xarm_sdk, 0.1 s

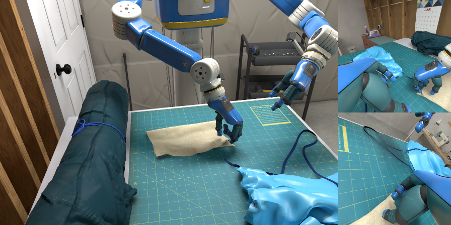R 652 -13 25, -10 -7 -99, 81 58 -12, 18, tips 15 23 124, 15 70 125, 6 43 74. L 661 122 146, -20 -58 -79, -94 33 0, 40, tips 15 -9 124, 15 -84 126, 7 -44 74. Camera 1309 -248 547, -85 8 -53, 12 99 -5
right.set_servo_cartesian([652.2, -12.9, 24.8, -173.0, 0.2, 125.6])
right.set_gripper_position(162)
right.move_thumb(15.0, 23.3, 124.4)
right.move_index(15.4, 69.8, 125.0)
right.move_middle(6.4, 43.5, 74.4)
left.set_servo_cartesian([661.3, 121.9, 146.3, -179.9, -37.8, -109.3])
left.set_gripper_position(350)
left.move_thumb(15.0, -9.3, 124.5)
left.move_index(15.1, -83.9, 125.7)
left.move_middle(6.7, -43.6, 74.4)

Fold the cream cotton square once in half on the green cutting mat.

right.set_servo_cartesian([651.7, -12.9, 22.5, -173.1, 0.2, 125.6])
right.move_thumb(15.2, 23.1, 124.4)
right.move_index(15.4, 69.9, 125.0)
right.move_middle(6.4, 43.4, 74.4)
left.set_servo_cartesian([661.4, 122.0, 146.2, -180.0, -37.8, -109.3])
left.set_gripper_position(347)
left.move_thumb(15.0, -9.6, 124.4)
left.move_index(15.2, -84.1, 125.7)
left.move_middle(6.6, -43.6, 74.5)
